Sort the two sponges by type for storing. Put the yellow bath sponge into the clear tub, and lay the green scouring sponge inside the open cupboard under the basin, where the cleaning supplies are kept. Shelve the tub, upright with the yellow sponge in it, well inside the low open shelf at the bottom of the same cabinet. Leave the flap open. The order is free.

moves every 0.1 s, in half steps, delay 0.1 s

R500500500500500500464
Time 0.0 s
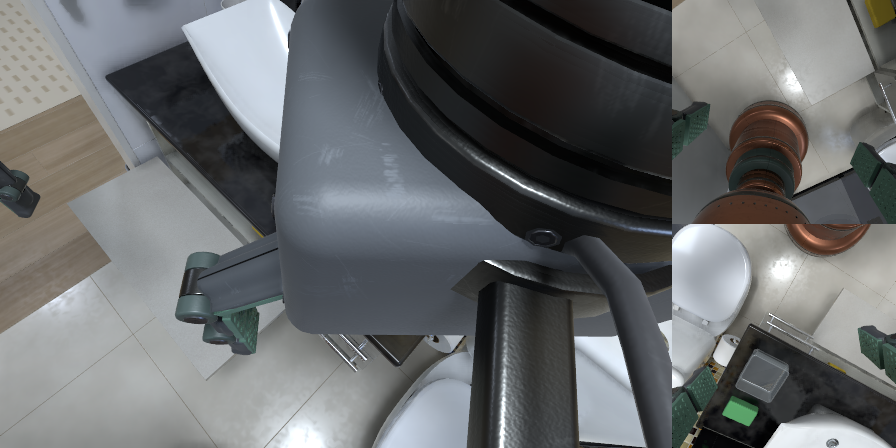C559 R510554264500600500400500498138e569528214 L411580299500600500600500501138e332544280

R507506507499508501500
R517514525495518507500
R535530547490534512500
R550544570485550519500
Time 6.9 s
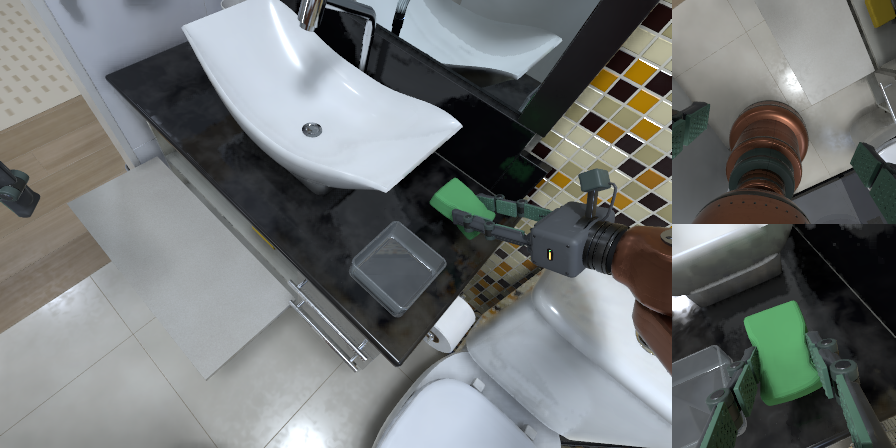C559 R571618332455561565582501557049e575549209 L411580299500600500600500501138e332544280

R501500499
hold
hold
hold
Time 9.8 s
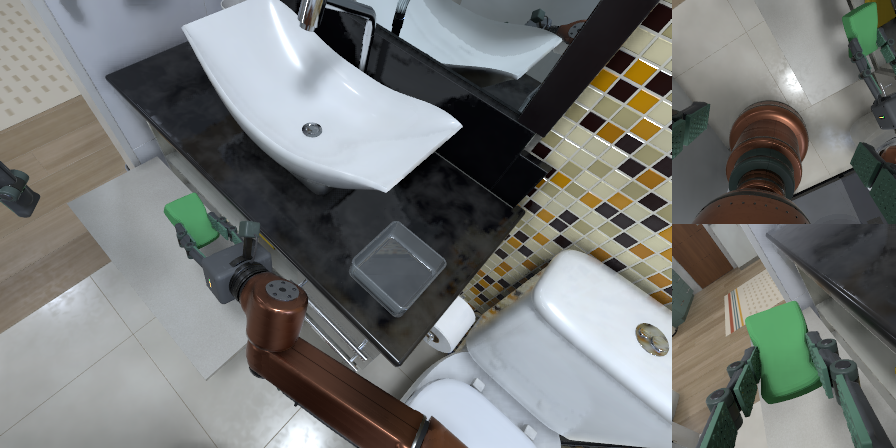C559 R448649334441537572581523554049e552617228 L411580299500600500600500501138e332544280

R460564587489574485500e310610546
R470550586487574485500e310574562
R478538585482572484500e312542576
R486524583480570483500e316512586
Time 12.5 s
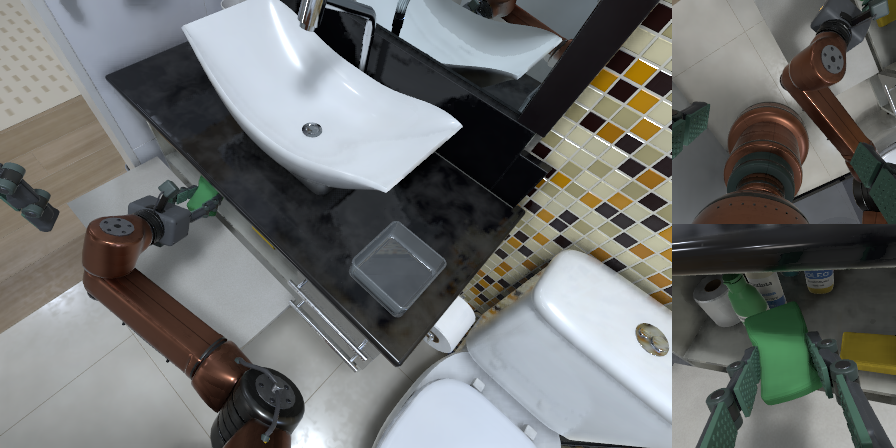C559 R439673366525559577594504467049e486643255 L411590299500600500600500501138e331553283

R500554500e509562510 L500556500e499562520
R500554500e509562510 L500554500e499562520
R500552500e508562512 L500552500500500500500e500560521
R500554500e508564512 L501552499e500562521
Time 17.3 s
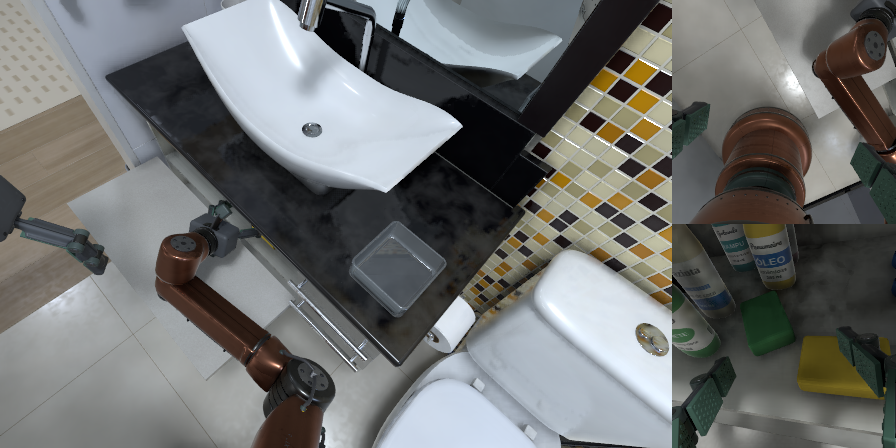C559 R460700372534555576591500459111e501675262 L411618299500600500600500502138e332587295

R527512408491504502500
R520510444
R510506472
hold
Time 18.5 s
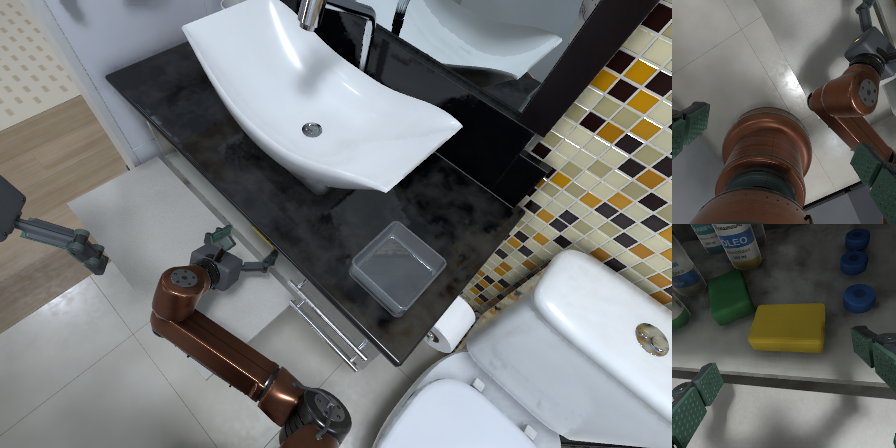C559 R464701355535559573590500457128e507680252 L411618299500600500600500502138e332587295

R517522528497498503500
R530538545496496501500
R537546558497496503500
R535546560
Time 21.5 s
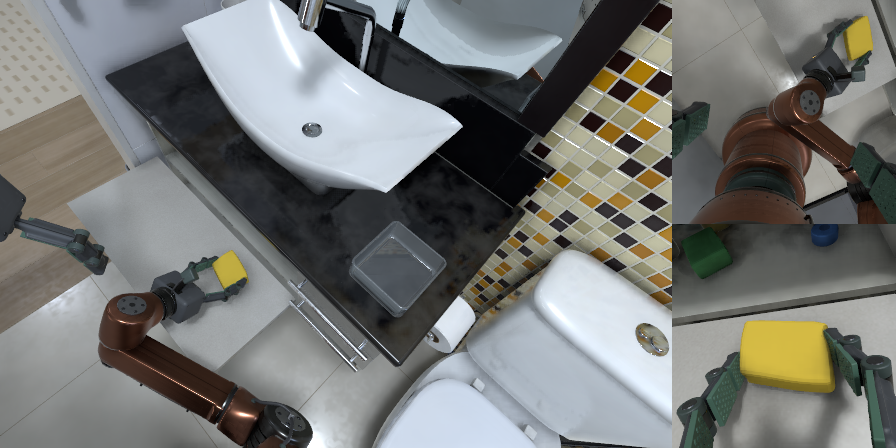C559 R449709335545564562581500442084e491687246 L411618299500600500600500502138e332587295

hold
hold
hold
hold
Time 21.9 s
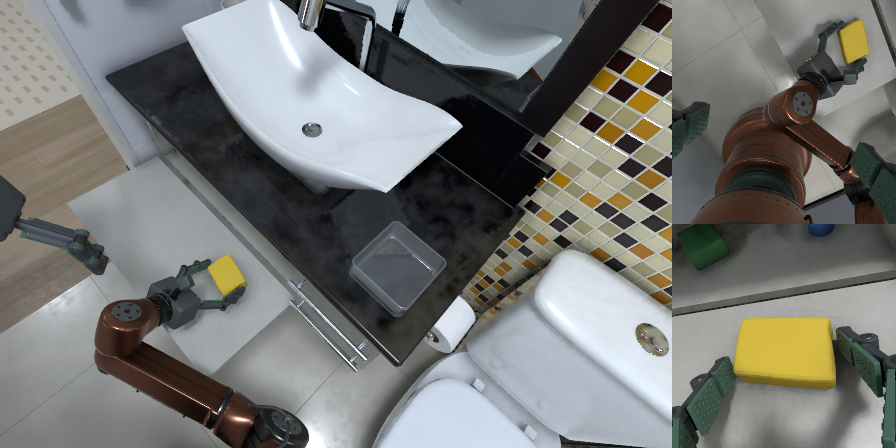C559 R448712333545564562581500441110e489687244 L411618299500600500600500502138e332587295

R500500500
hold
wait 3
R496476493
R492454488500498500500
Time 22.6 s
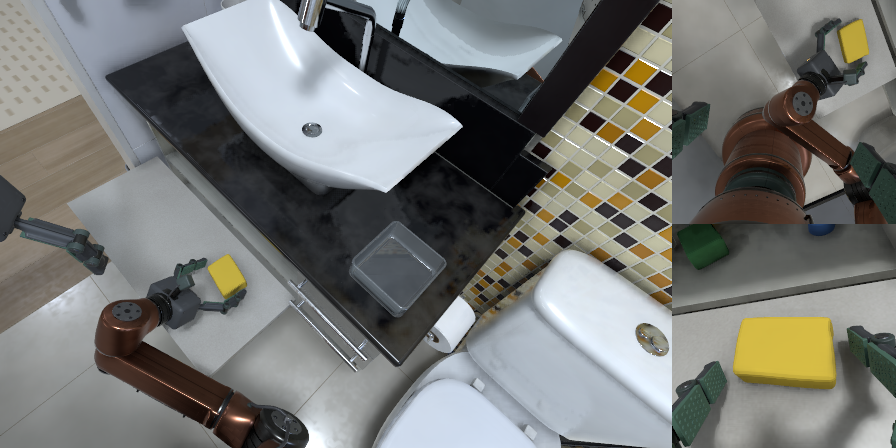C559 R448712333545564562581500441123e489687244 L411618299500600500600500502138e332587295

R494444487501482499500
R501454489504464499470
R510472491506444497500
R515482492506428497500
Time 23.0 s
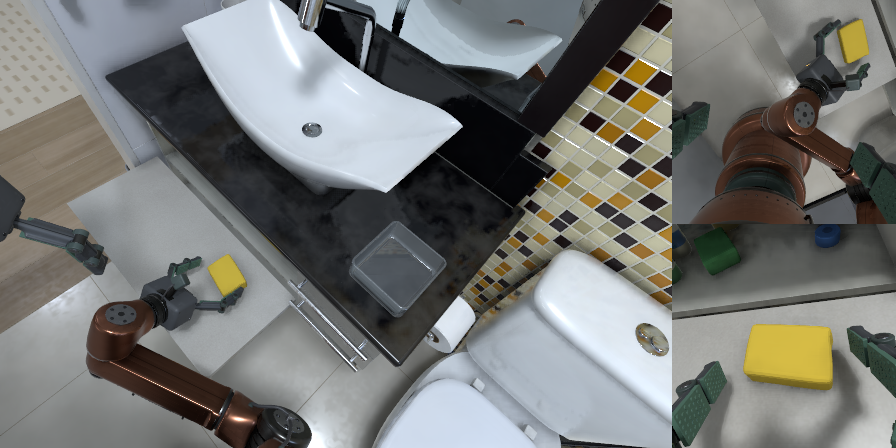C559 R447705331540564566585500447122e492687245 L411618299500600500600500502138e332587295

R516486494503420497500
R516488494499416499500
R515488492493414498500
R513488491489416497500e663406492
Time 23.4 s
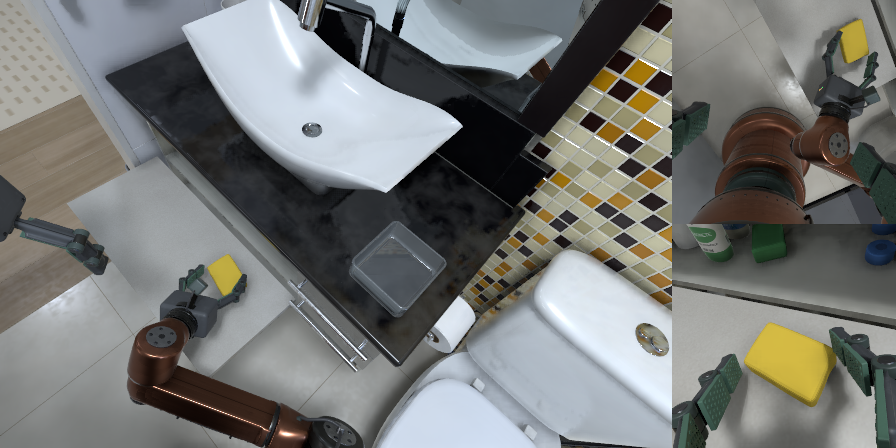C559 R449702330511562578599500486093e517683240 L411618299500600500600500502138e332587295

R512488492486426497500
R509488495487440498500
R506490497489462499500
R503494500494480500500
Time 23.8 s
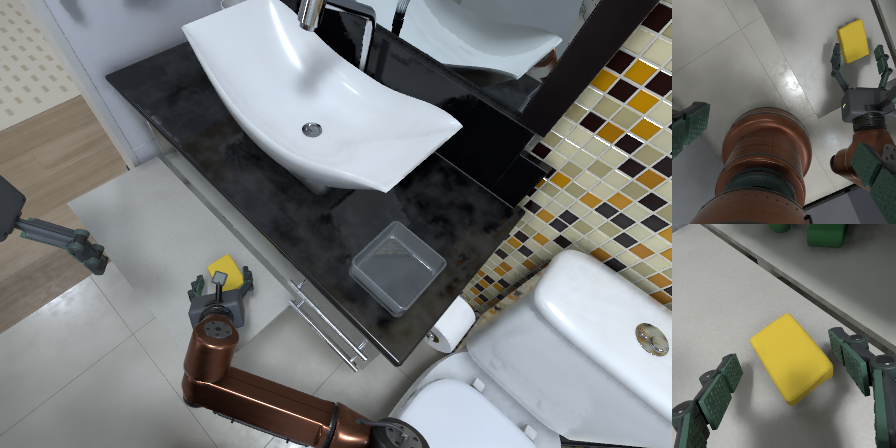C559 R451701329483566573597498525093e541668240 L411618299500600500600500502138e332587295

R501498499
hold
hold
R500500500
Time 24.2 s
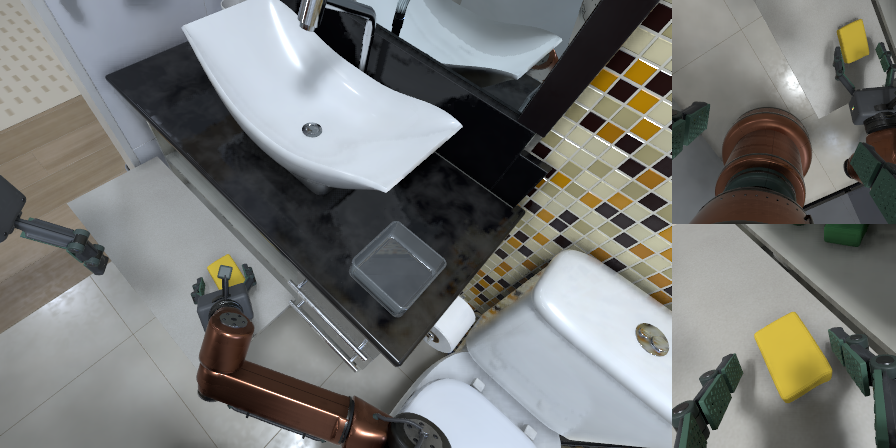C559 R451700329474569568593498537093e545663241 L411618299500600500600500502138e332587295

R498504504497492500500
R497510511492480497500
R495522518487472495500
R490536525486472497500
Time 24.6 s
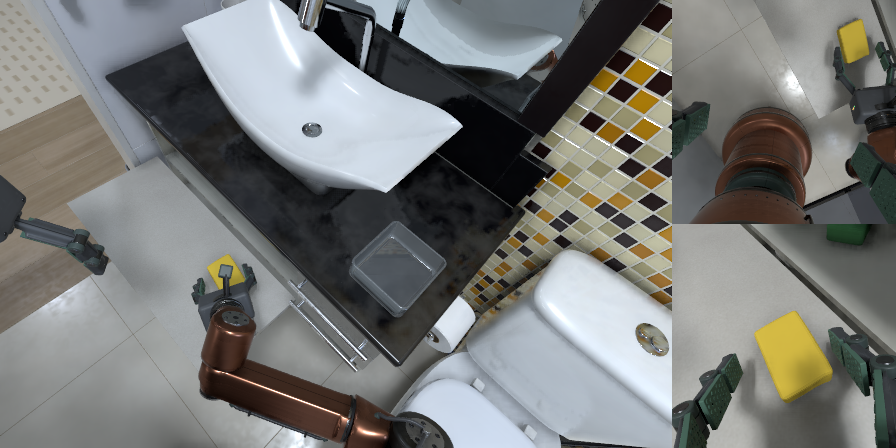C559 R451701329472570566592499540093e546661242 L411618299500600500600500502138e332587295

R490544525490478498500
R492542521
R494532514497494500460
R494522505500498500460
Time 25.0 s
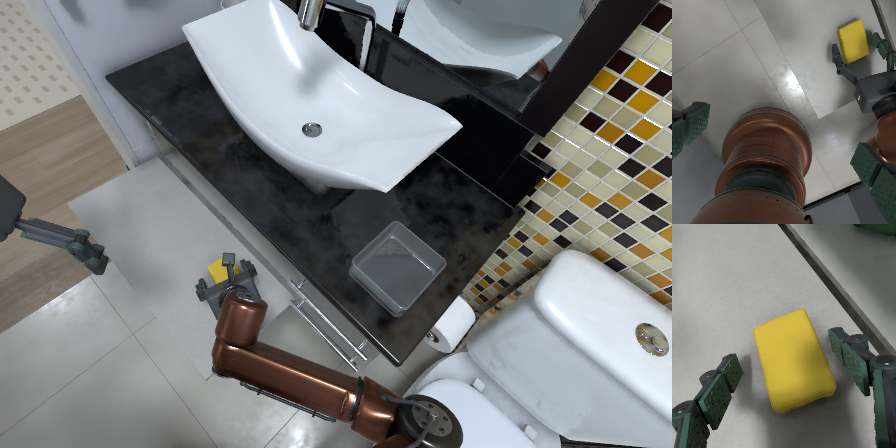C559 R450707334465574558585499552093e548656248 L411618299500600500600500502138e332587295

R497512503500500500460
R499506501500500500461
R500502500
hold
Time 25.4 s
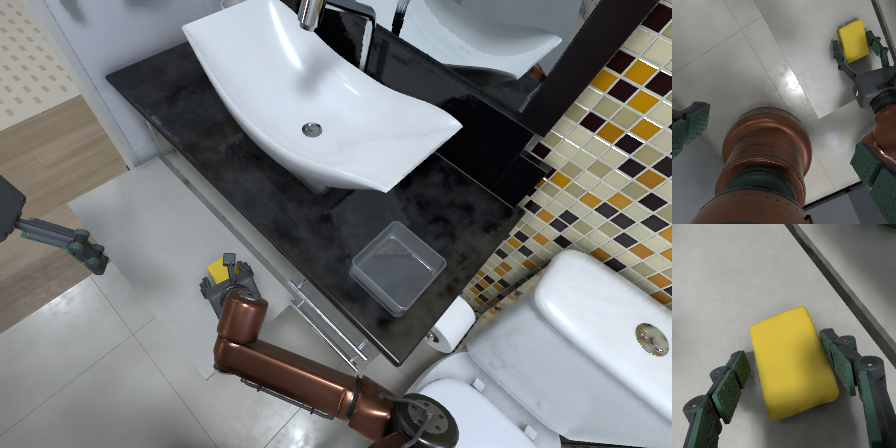C559 R449710334465574557585500553073e547657248 L411618299500600500600500502138e332587295

hold
hold
R500490497500500500497
R502470496e507490502
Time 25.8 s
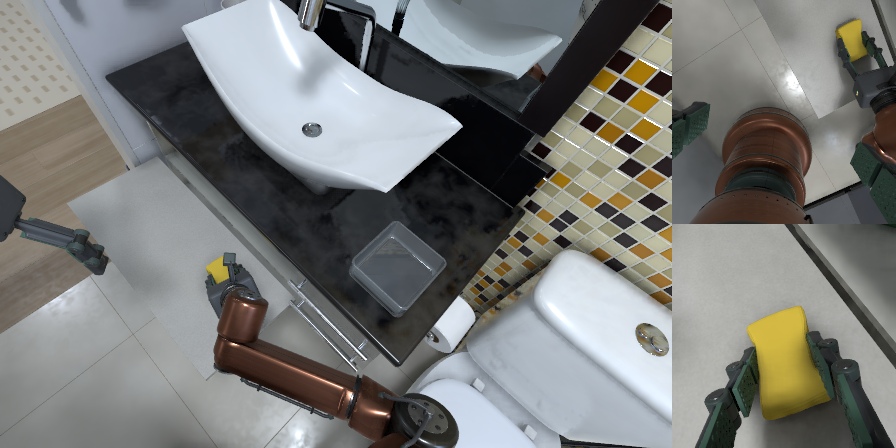C559 R449710334465574557585500553051e547657248 L411618299500600500600500502138e332587295

R503446492503500500500e514482501
R508424488507502502500e520478495
R509422483511502501500e522484485
R509432483515504502500e519496477
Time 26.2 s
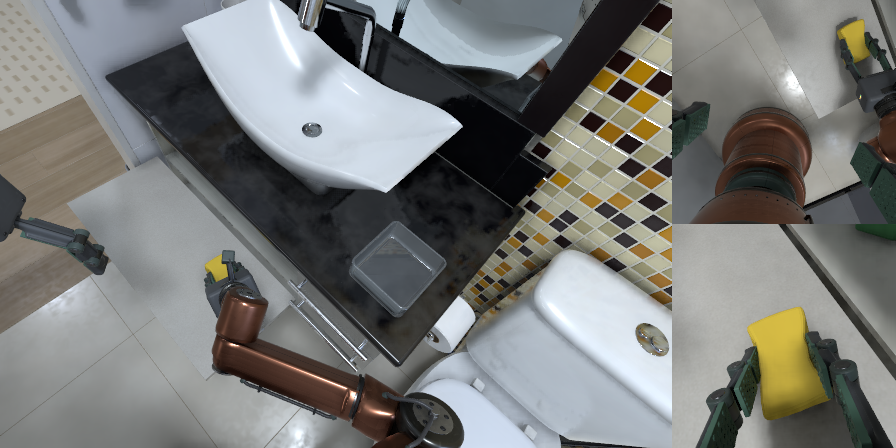C559 R450703333465574558585499553049e549655248 L411618299500600500600500502138e332587295

R506454486514504503500
R503476492
hold
R500496500
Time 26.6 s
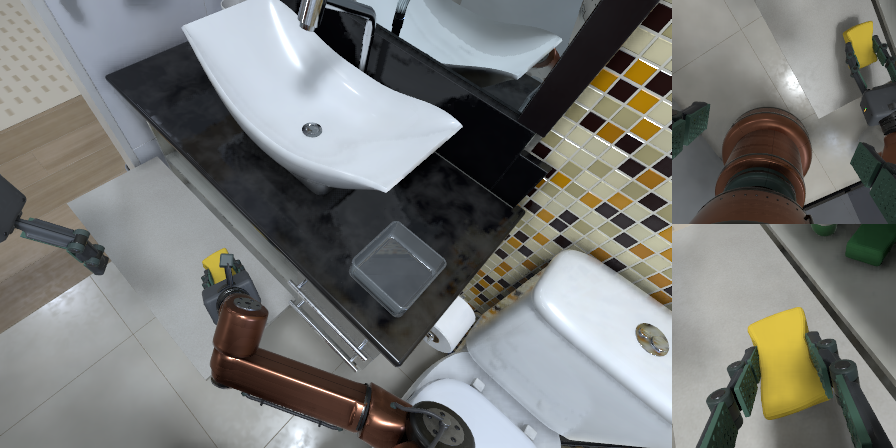C559 R451694331465569564586497551049e551654245 L411618299500600500600500502138e332587295

R500498500501500499500
hold
hold
R505484485513498505500
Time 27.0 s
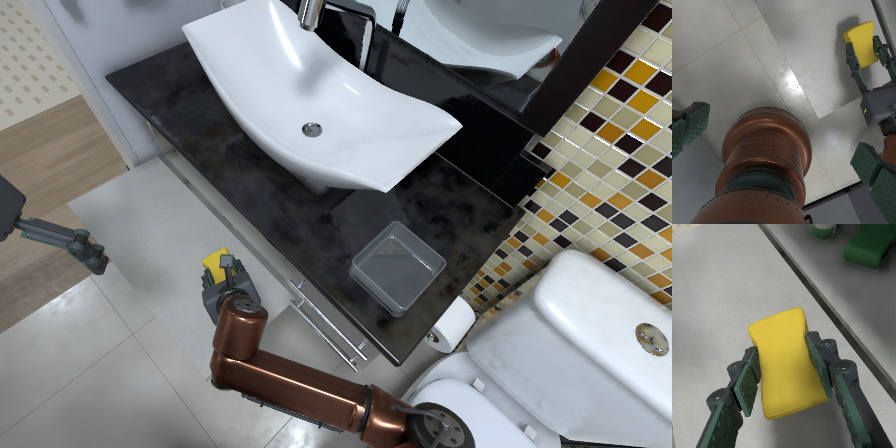C559 R451694331465568564586496551049e551654245 L411618299500600500600500502138e332587295

R510468466524496511500
R521444443539492519500
R529422428548488524500
R536406421552482528500e553498314
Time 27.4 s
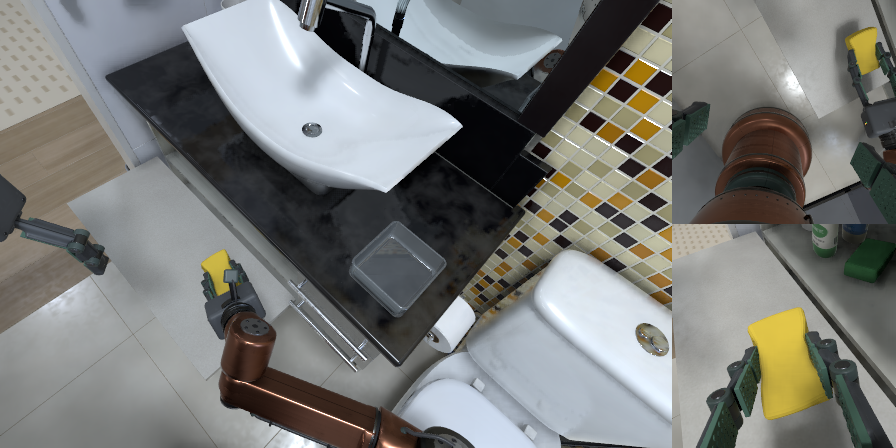C559 R453688326460557572585495552049e554656236 L411618299500600500600500502138e332587295

R541394420550476528500e546482312
R546390423543470526500e543458331
R549384429534464523500e542438356
R553376433529458520500
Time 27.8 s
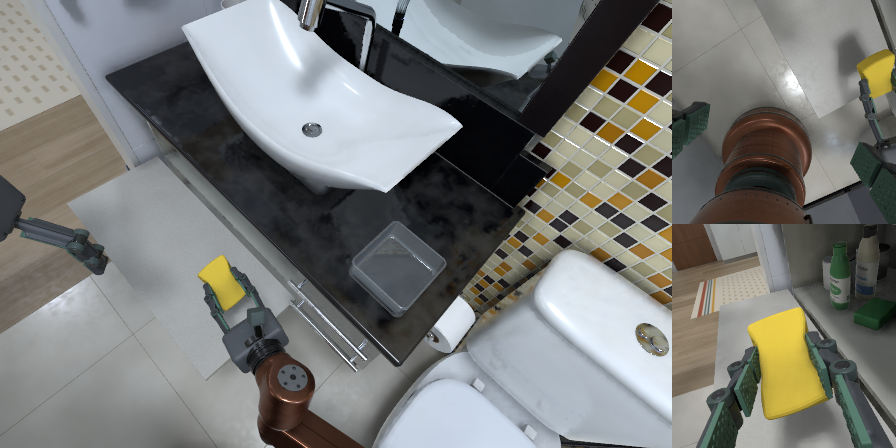C559 R460672313443530577579493561049e563653208 L411618299500600500600500502138e332587295

R555366436522456518500
R559354441515458513500
R558350445507462507500
R556354460501466501500
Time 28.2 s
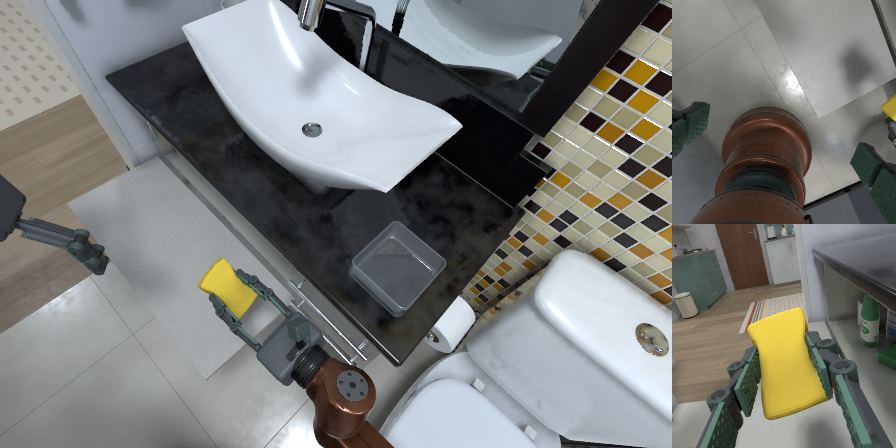C559 R469651303425517564563492577049e571636192 L411618299500600500600500502138e332587295

R558364477494470497500
R573380503489472494500
R597392523482476489500 L500500500
R621408538477480483500
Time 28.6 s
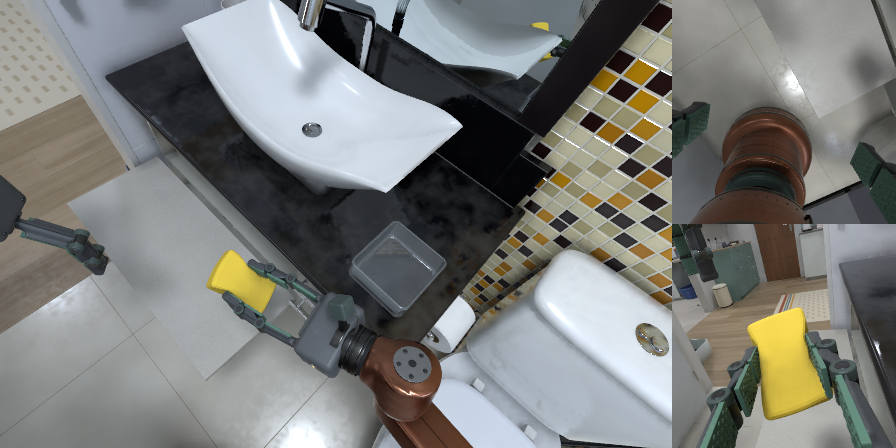C559 R480630300416521549549494587049e577607190 L411618299500600500600500502138e332587295

R640420541471486477500
R654434536467496470500
R663444525465504464500
R668454512465516459500
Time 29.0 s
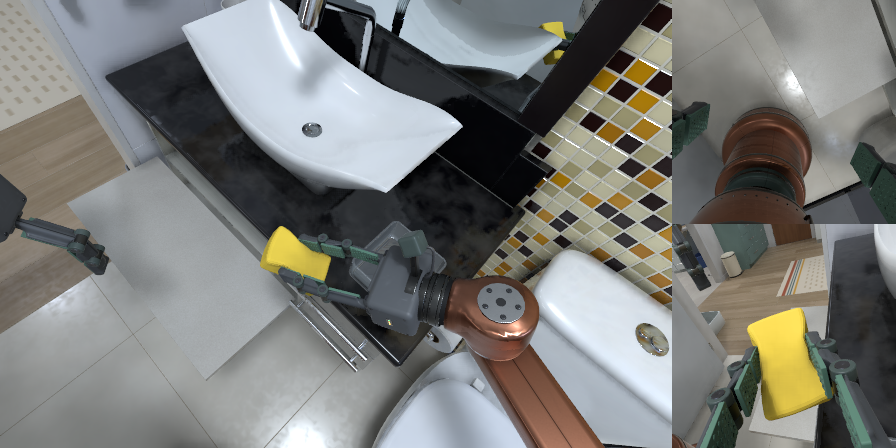C559 R502617306416539539543502590049e577589194 L411618299500600500600500502138e332587295

R671462501465526456500
R664470496470534455500
R649478494474538456500e499494493
R619486497482536462500e500502497
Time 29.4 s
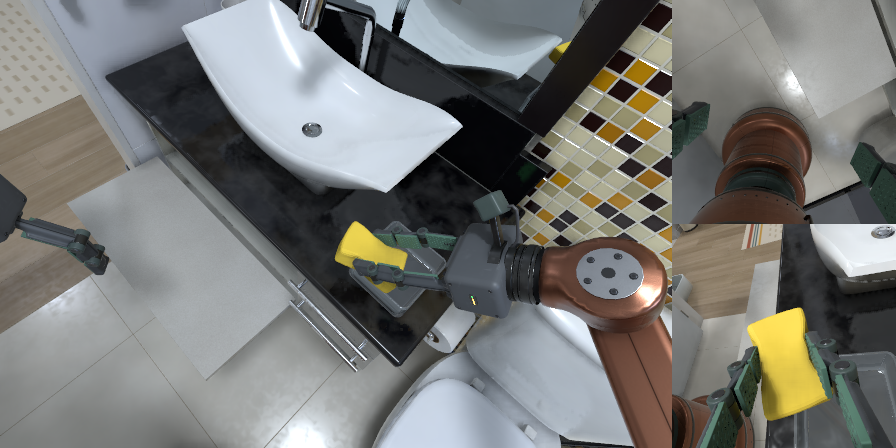C559 R529612306434564539555506583049e576584194 L411618299500600500600500502138e332587295

R586490503487530471500e501506504
R552494504491520481500e500498506
R525496504
R508498500499504496500
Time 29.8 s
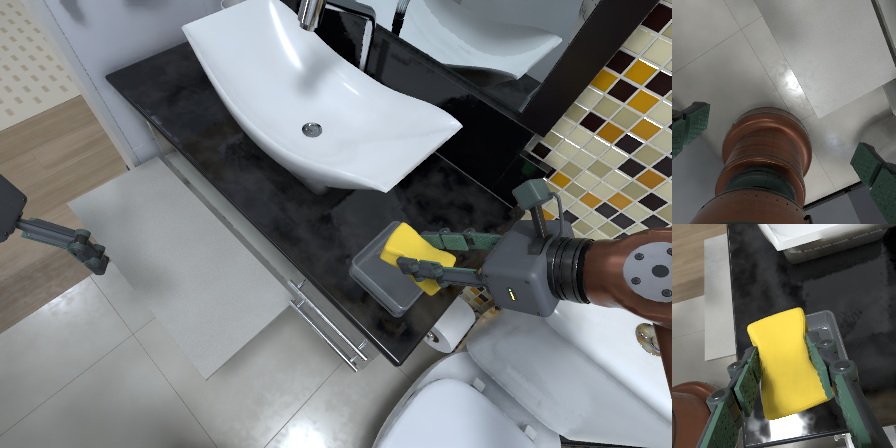C559 R542610307451576543568503573049e576584194 L411618299500600500600500502138e332587295

hold
hold
R500498500
R494506508499502499500
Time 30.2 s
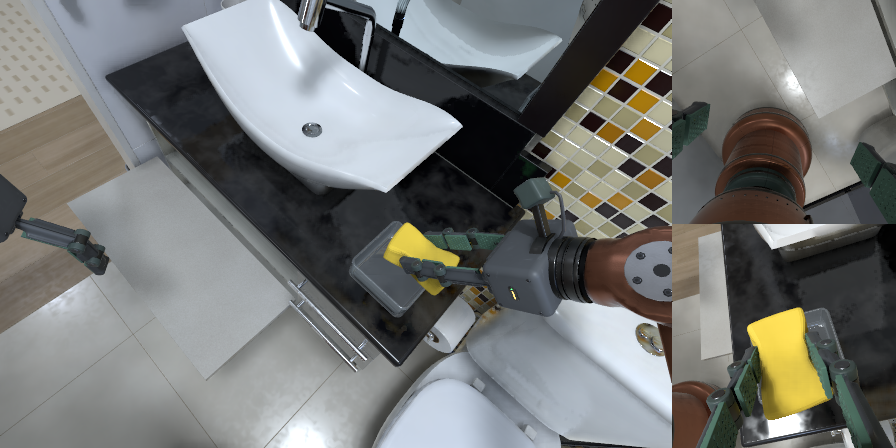C559 R543610307452576544569502572049e576584194 L411618299500600500600500502138e332587295

R485522519497506494500
R478550526498508491500
R476580527499508493500
R483594520499506496500
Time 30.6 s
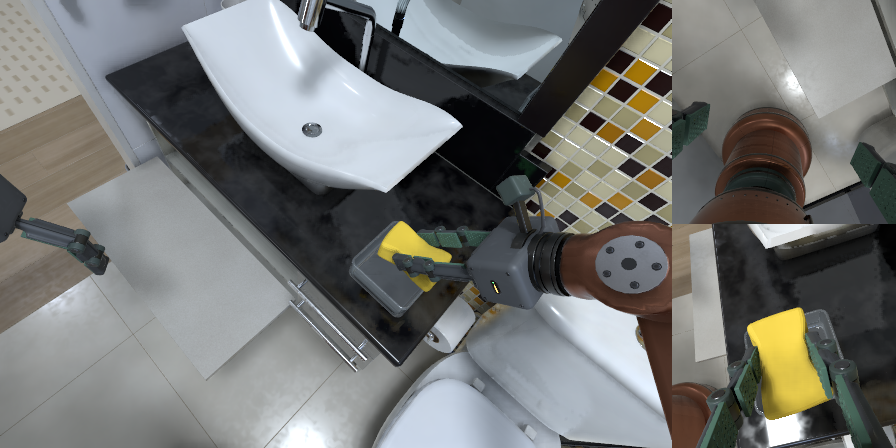C559 R541613309455578544571501571049e576583196 L411618299500600500600500502138e332587295

R492596510
R497580503
R499562499
R499542499501500499522
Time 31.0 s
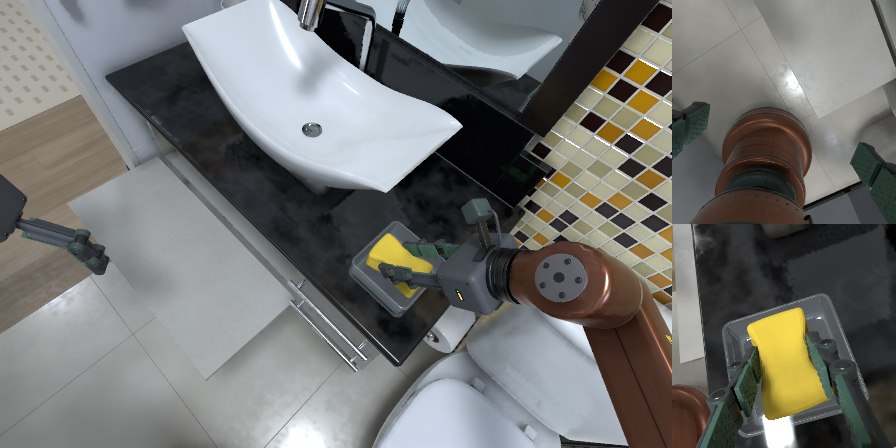C559 R539630312458579544573500569049e576584196 L411618299500600500600500502138e332587295

R500524500
hold
hold
hold
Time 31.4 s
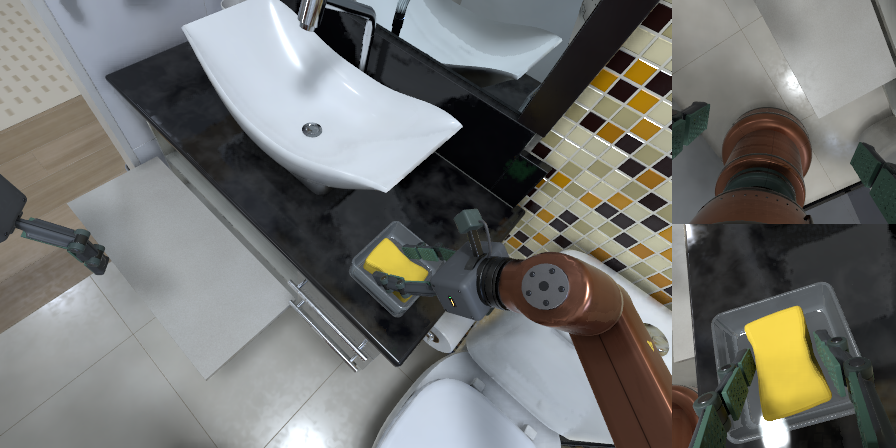C559 R539634312458579545572500569070e576584196 L411618299500600500600500502138e332587295

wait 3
R500476497e499492499
R503454494501500501540
R512428489501500504540
R522422483504498507540
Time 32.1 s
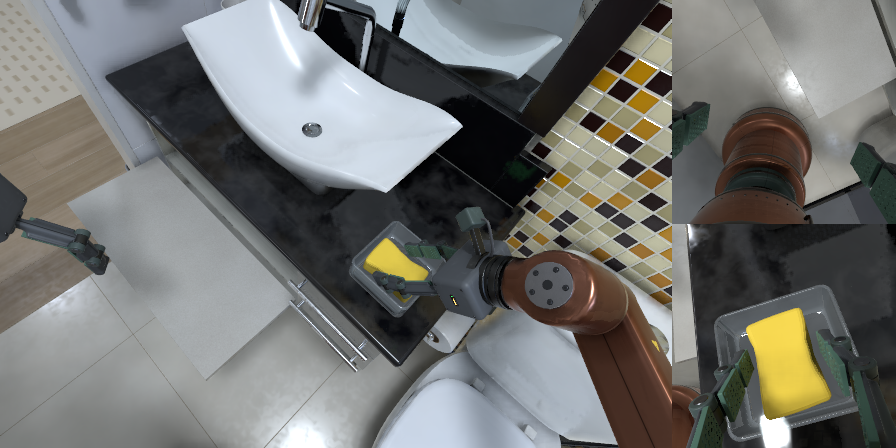C559 R539631312458579545572500569071e576584195 L411618299500600500600500502138e332587295

R536442483512492519540
R547472484520484531540
R558502474532482544540
R563520462540484550536e500594438
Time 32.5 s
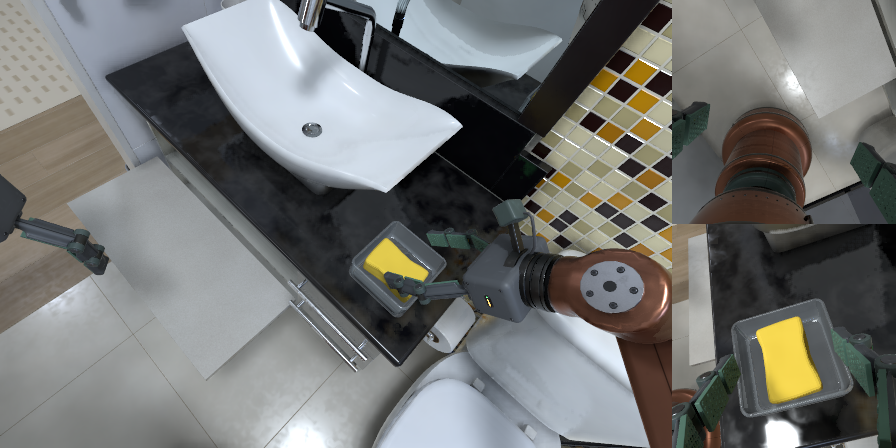C559 R544621309450573547570502571102e576587192 L411618299500600500600500502138e332587295

R559532446547492552500e491622413
R548538440547500549500e483640413
R532538446542504540500e478630425
R517530460533506530500e474608442
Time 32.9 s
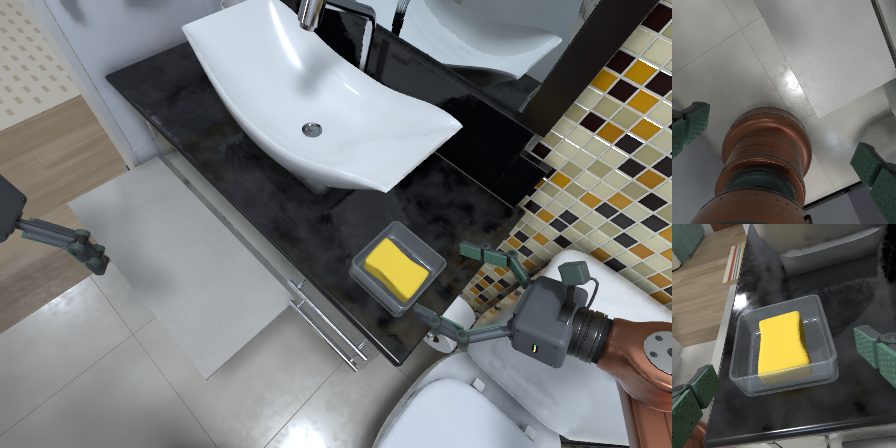C559 R554625302430544557564503577137e576604180 L411618299500600500600500502138e332587295

R507520475519504518500e482568468
hold
hold
hold
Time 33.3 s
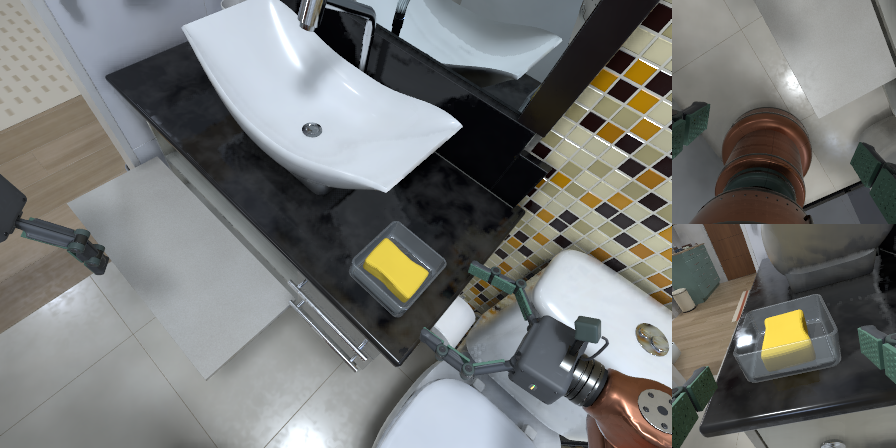C559 R556629297427526564566501575138e572618173 L411618299500600500600500502138e332587295

R499500499
hold
R494504503504502502500
R487514506510504508500
R472526517514506512500
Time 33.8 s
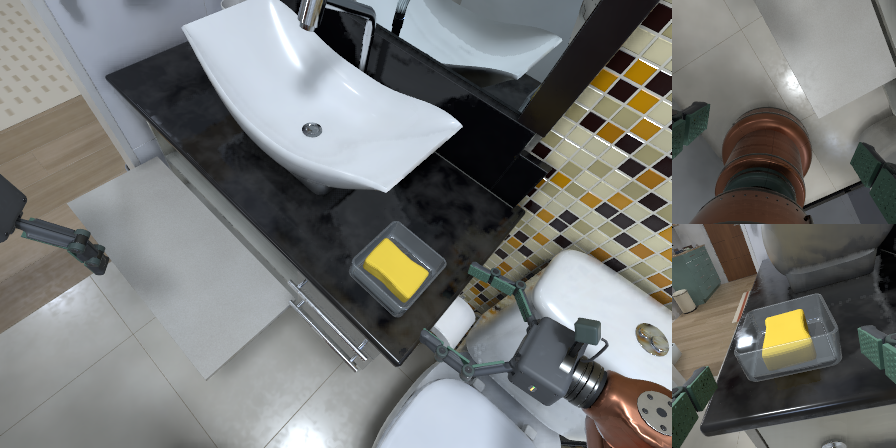C559 R556630297427525564566501575138e572619173 L411618299500600500600500502138e332587295

R456534529515506513500
R447532540512506510500
R447526543
R457516539
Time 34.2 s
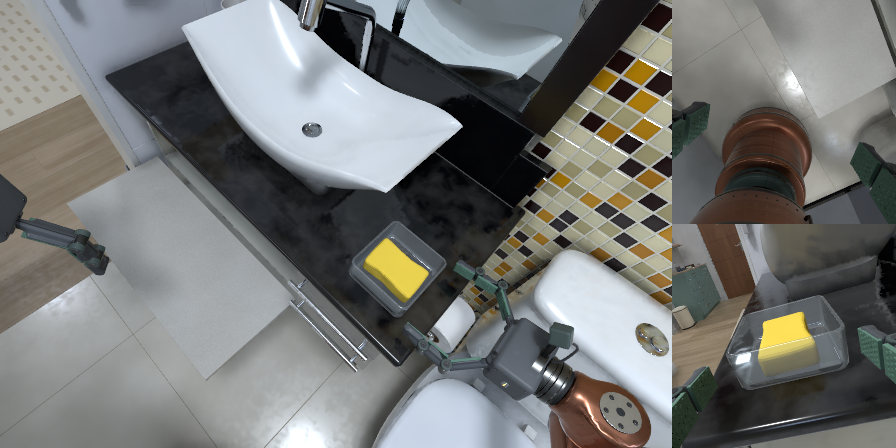C559 R550634300428516567568500573138e570629173 L411618299500600500600500502138e332587295

R467508530
R478502520500500500479
R485500513
hold
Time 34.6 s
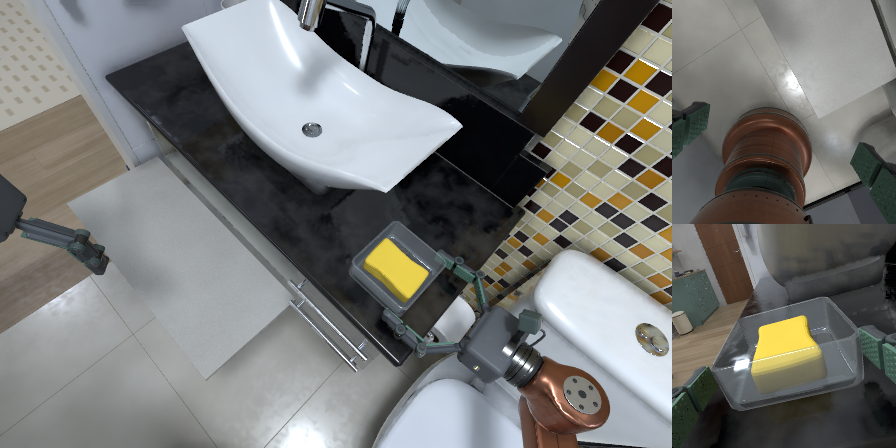C559 R544637306428514568569500572137e569632176 L411618299500600500600500502138e332587295

hold
hold
hold
hold
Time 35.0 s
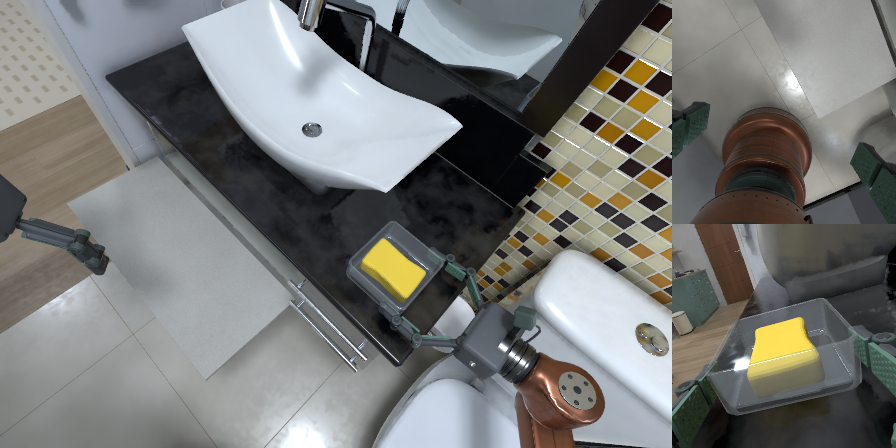C559 R544637307428514568569500573125e570632177 L411618299500600500600500502138e332587295

R497500500500500500490
R497490500
R497474500
R492456494e506476492
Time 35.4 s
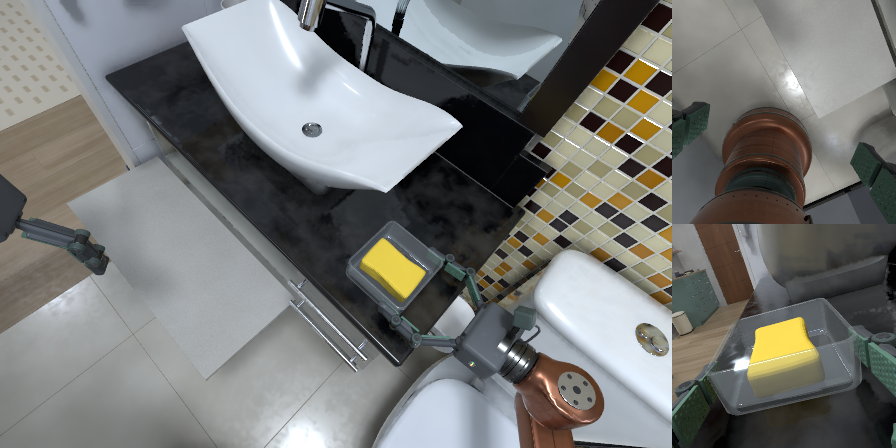C559 R543637307428514568569500573124e570632177 L411618299500600500600500502138e332587295

R480446483e505470482
R470452473
R465464470501498501500
R471478475
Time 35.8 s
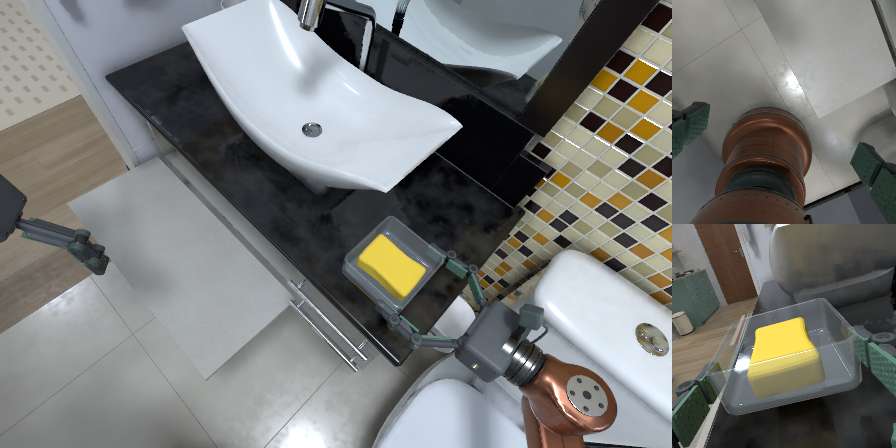C559 R540629305428515568569500572124e570628174 L411618299500600500600500502138e332587295

hold
hold
hold
hold
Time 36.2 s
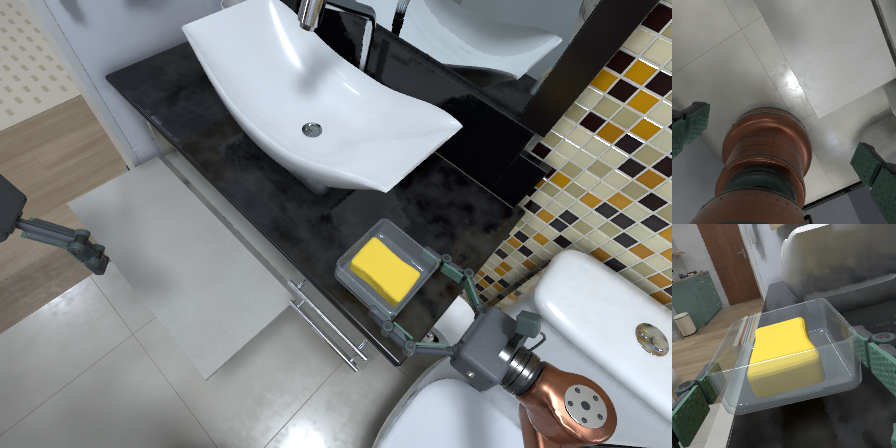C559 R537627302428514568568500573124e569628171 L411618299500600500600500502138e332587295

R472498493500498500500
R441498486
R402498478500496500500
R378498476500494500500e491504478
R361498478e495498486
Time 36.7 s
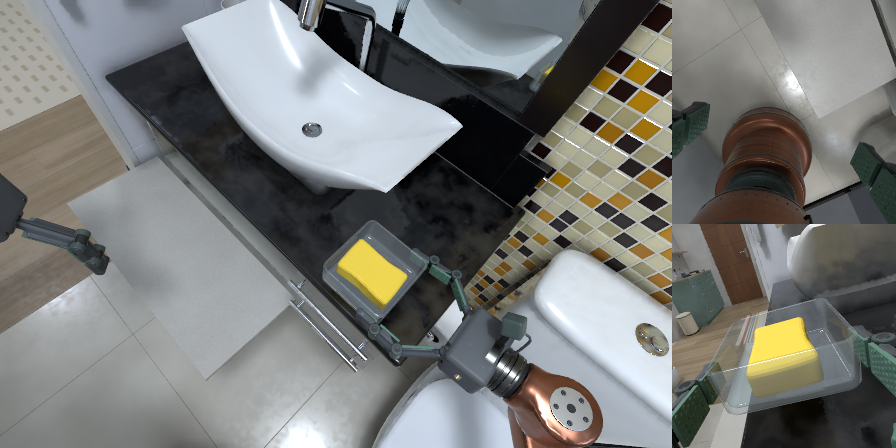C559 R530627301427514567568500574124e569628170 L411618299500600500600500502138e332587295

R354500479500492500500
R351504484
R352512489
R353522496501496501500
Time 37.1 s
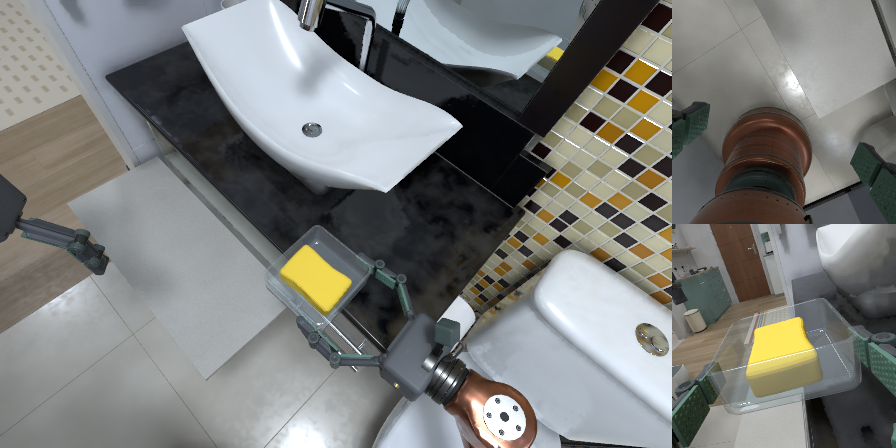C559 R507627297425514565565500576124e568628168 L411618299500600500600500502138e332587295

R357534500501498501500
R362550506501500501500
R370566515500506500500
R387584524500512500500
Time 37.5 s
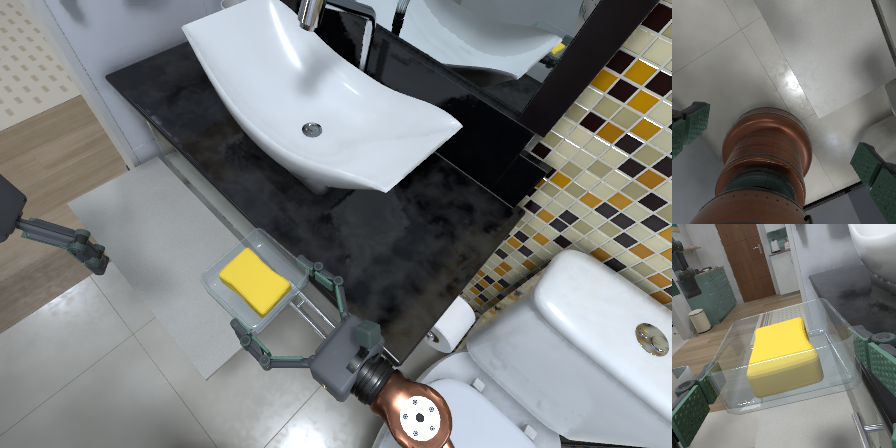C559 R484632297424513564565500576124e570631175 L411618299500600500600500502138e332587295

R405598532499520499500
R430608536499530499500
R453612532499538499500e484556566
R476608519499546499500e473568538
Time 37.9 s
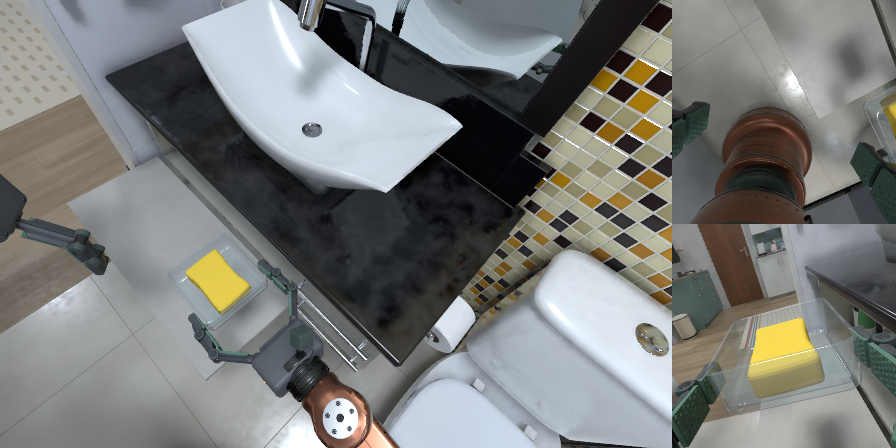C559 R467647302431513571572500569124e570638189 L411618299500600500600500502138e332587295

R491600502499548499500e457584506
R502590485499550499500e443592476
R507580469499550499500e426598448
R513576455499550499500e412596421
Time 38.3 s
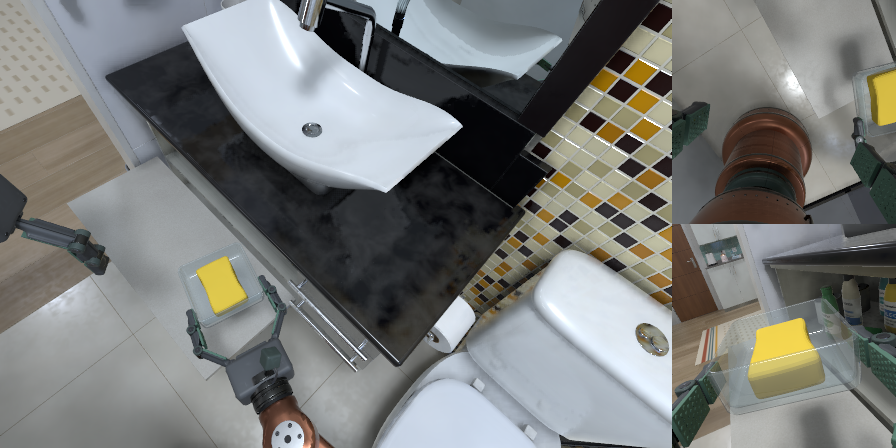C559 R464663304453513587588500548124e563651192 L411618299500600500600500502138e332587295

R517574444497550500500
R526576433499550501500
R532578425500550500500
R544588417500550500500e410526390
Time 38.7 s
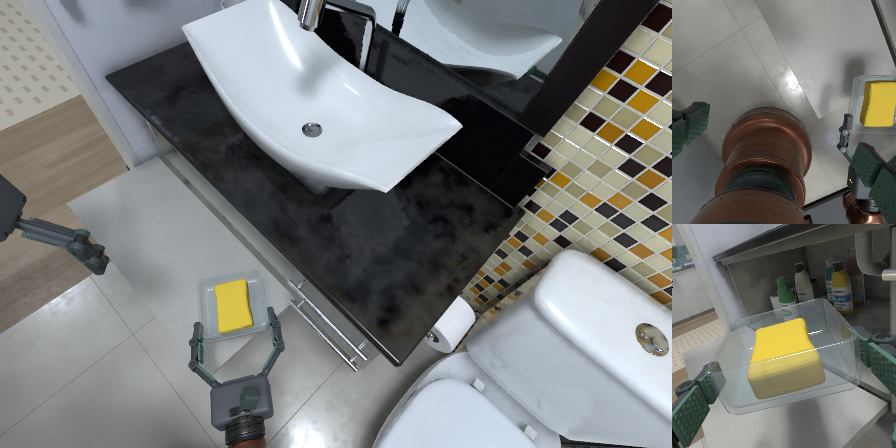C559 R467676296479514597598500521124e549666177 L411618299500600500600500502138e332587295

R549594412500548500500e425510403
R559602416500546500500e441502424
R566608427500542500500
R573614444500540500500
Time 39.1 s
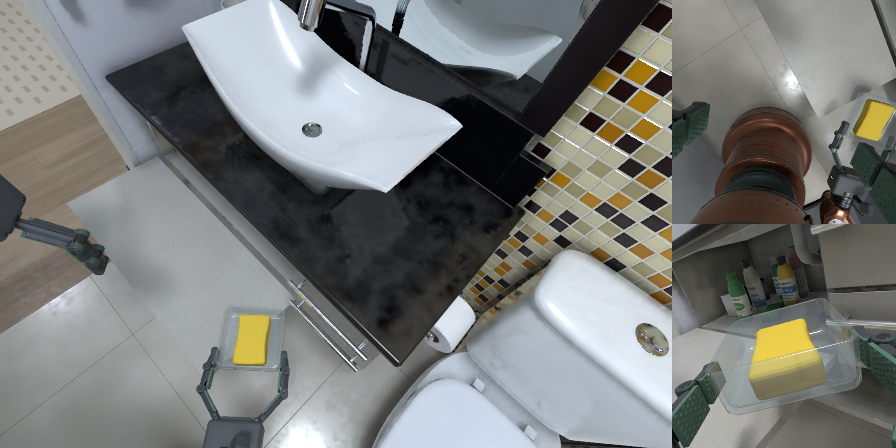C559 R475691283507514599600500493124e535669160 L411618299500600500600500502138e332587295

R577620460500536500500
R574624484500534500500
R566628505500532500500
R552628531499528501500
